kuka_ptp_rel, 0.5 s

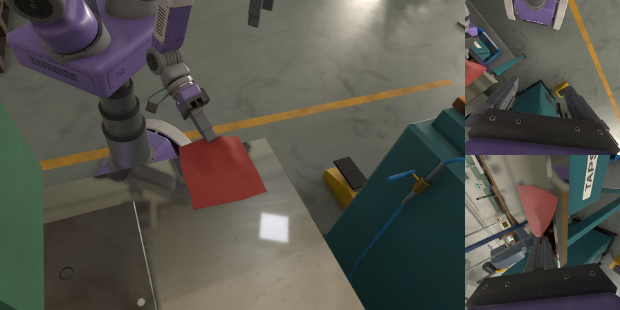R joints -30 64 -19 137 -136 71 108, 441 -169 38, 78 -39 -48, -35 36 -86, 2. L joints -19 22 -8 106 -20 58 23, 429 135 219, 0 0 -100, 0 100 0, 94. Torso joints 271. Camera 656 -646 607, -19 61 -77, 91 41 10

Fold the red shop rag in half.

R: PTP_REL {A1 5.65, A2 -21.31, A3 -3.08, A4 -1.60, A5 -5.50, A6 -30.26, A7 -12.25}
R: GRIP(0.1)
